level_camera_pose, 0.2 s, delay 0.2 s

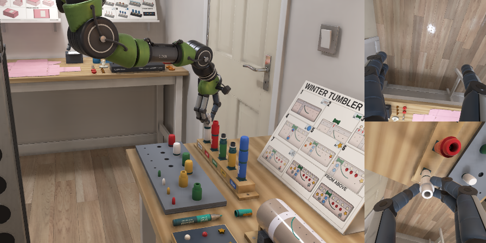R 96 414 1222, 0 100 0, -67 0 -74, 15, tips 0 -16 144, 12 17 146, -12 16 146. L -472 281 1875, 0 100 0, -93 0 -36, 126, tips 0 75 145, 12 -74 147, -12 -74 147. Base. Camera 519, 1 33 94, 100 -2 0
R524603555500600500433500426015t500500500i500500500m500500500 L382570719500600500407500464126t500500500i500500500m500500500 B500500500

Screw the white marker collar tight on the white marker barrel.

R524603555500600500432500427018t500497500i500502500m500503500
